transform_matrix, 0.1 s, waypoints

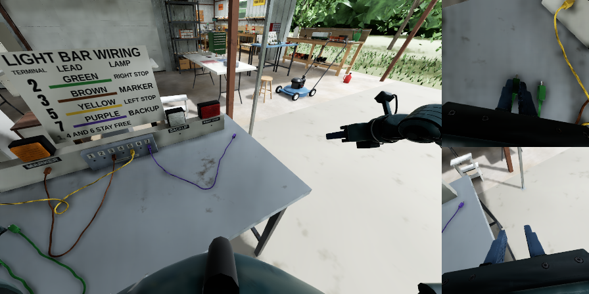R 527 -391 177, 74 10 -67, 14 -99 1, 34. L 245 622 24, 24 59 -77, 93 -37 1, 12. Base. Head 0 40. Camera 115 1 472, 77 0 -64, 0 -100 0
right matrix: 0.660 0.140 0.738 0.527 0.097 -0.990 0.101 -0.391 0.745 0.005 -0.667 0.177; gripper: 0.034
left matrix: 0.283 0.928 0.242 0.245 0.715 -0.372 0.592 0.622 0.639 0.006 -0.769 0.024; gripper: 0.012
base: 0.000 0.000 0.000
head: -0.001 0.697

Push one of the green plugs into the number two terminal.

right matrix: 0.660 0.141 0.738 0.527 0.095 -0.990 0.104 -0.391 0.746 0.001 -0.666 0.177
left matrix: 0.282 0.928 0.242 0.267 0.716 -0.371 0.592 0.600 0.639 0.006 -0.769 0.102; gripper: 0.000
base: 0.000 0.001 0.001
head: 0.008 0.696
